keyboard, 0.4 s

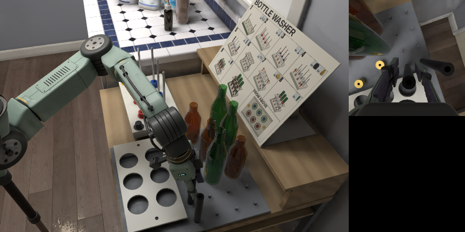R 60 691 425, 30 95 -2, -6 -1 -100, 40. Base. Camera 1582, 0 70 71, 100 -1 0

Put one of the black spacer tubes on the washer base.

> a4 f1 s2 x31
